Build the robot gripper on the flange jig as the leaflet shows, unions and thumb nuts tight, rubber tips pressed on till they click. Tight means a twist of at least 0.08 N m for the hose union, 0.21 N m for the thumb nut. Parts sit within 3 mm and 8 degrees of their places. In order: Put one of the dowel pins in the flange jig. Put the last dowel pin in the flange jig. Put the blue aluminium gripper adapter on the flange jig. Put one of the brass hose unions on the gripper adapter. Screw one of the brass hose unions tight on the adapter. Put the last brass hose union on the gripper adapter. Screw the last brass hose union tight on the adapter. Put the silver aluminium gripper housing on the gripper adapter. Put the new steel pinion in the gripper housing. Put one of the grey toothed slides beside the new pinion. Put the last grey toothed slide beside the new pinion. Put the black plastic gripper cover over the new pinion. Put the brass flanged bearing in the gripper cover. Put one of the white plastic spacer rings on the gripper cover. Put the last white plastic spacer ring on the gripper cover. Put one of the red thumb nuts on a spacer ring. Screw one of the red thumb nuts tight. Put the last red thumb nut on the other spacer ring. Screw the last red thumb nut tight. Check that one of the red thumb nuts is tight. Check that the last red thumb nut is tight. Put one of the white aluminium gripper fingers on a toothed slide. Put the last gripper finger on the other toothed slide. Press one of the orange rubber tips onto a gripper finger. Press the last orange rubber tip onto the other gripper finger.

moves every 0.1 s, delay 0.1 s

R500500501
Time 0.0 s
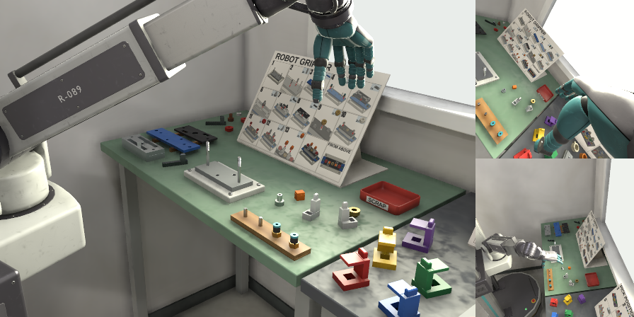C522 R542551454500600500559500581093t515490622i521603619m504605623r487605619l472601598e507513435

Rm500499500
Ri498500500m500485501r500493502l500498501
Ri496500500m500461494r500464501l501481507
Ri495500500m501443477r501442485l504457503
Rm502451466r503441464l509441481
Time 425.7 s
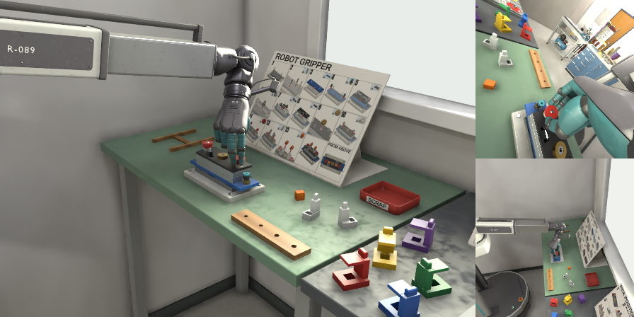C522 R503609519500600500481500402020t514529622i523564622m506563623r492529564l483531556e484554532

R500495501500499501500t501506499i500498500m500496499r500500499
R500495500500496500500t500499500i500499500m500500499r500500501
R501496500500490500500i500500499m500500499r500500501
R501498500500472500500i500501500m500500499
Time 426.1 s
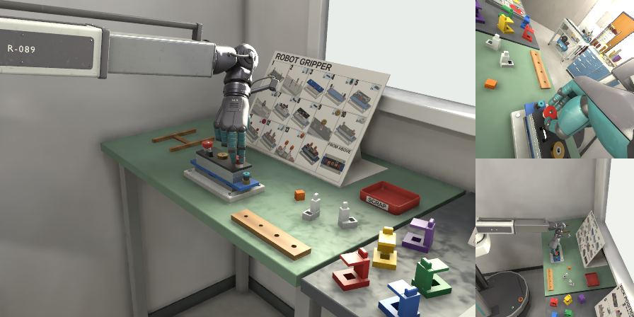C522 R503607519500600500488500401023t514527622i524565622m505565623r492529565l483531557e483553532

R500499501500453500500t500500499m500501500r500500499
R500500501500444500500t500498500i500503500m500502500
R500500500500442500500t500496500i500503500m500504500
R500500500500442499500t500497500m500503500
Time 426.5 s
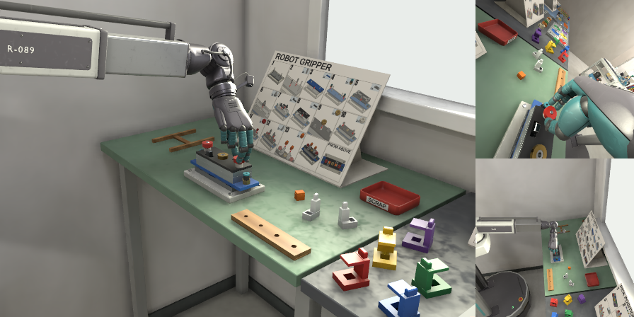C522 R503607519499600500559501419027t514526622i524568622m505568623r492529565l483531557e465552524

R500500500501441499500m500503500r500500502l500500502
R500501500501441499500m500503500r499501505l500500506
R500501500501442499500i500501500m501502500r500501505l500499507
R500500500501446499500l500500506
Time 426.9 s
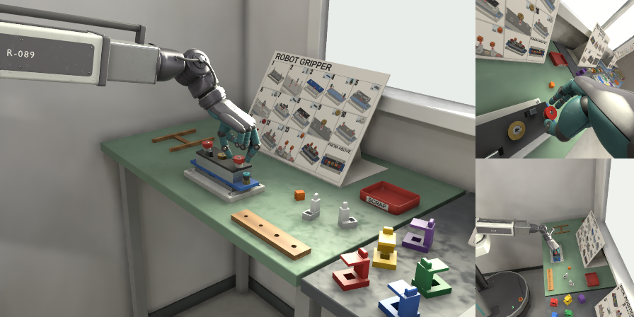C522 R503608519499600499600501493031t514524621i524569623m506571623r492529570l483531561e455552505

R500499499501450500500i500502501r500501503
R501500499501452500500r499501503l500501503
R502500500502452500500i500501500r499501503
R502500500502451500500r500501503l500501502
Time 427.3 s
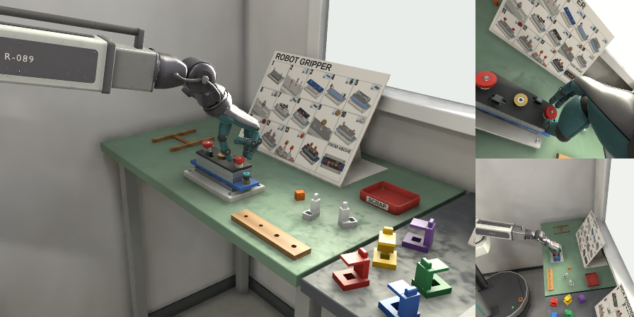C522 R503608519499600498580501561032t514524621i524571623m506571623r491531574l482531565e461552490

R501499501502447501500r500501503l500501502
R501499501501443501500l500501502
R502499501501442501500r500500502l500501504
R502500501501442501500
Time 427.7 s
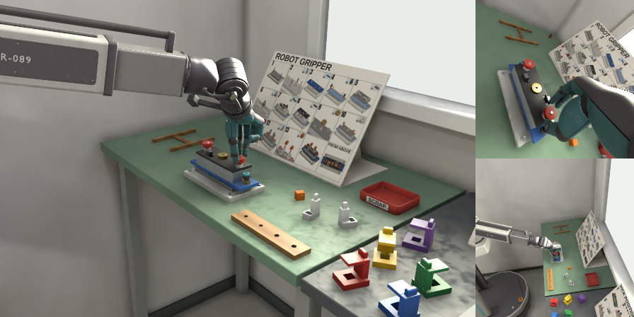C522 R503607519501600498511502599032t514524621i524571623m506571623r491531577l482532568e480552484

R501501500501441502500l500500502
R500501500501442502500l500500501
R500501500500442502500
R500502500499442502500
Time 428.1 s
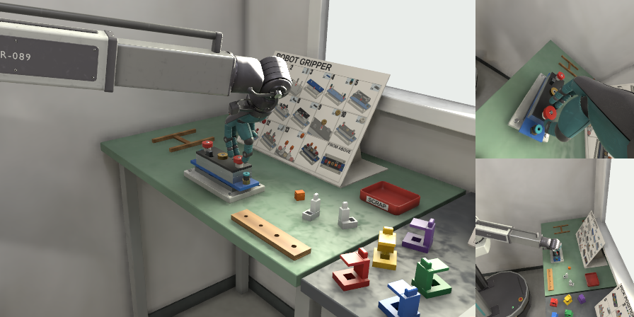C522 R503608519501600500432501573032t514524621i524571623m506571623r491531578l482532570e501553493

R501503501499441502500
R501503501499449502500
R500502501499470501500
hold
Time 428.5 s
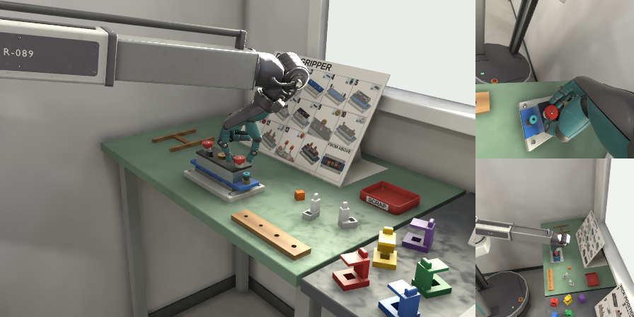C522 R503609519501600500401501513032t514524621i524571623m506571623r491531578l482532570e508554509

hold
R501500501500500501500
hold
R500500500
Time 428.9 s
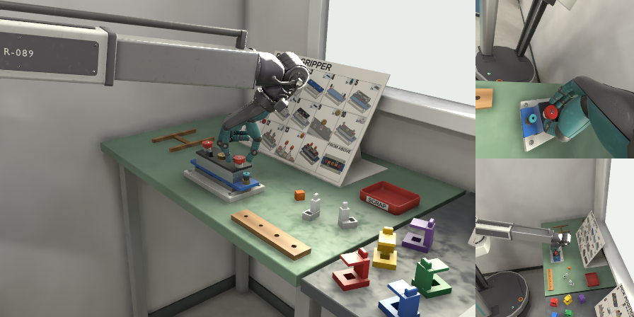C522 R503609519500600500401500512032t514524621i524571623m506571623r491531578l482532570e509555509

hold
hold
R500500500
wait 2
Ri500499500m500499500
Rt501503501i500496500m500495500
Rt501504501i500495500m500494500
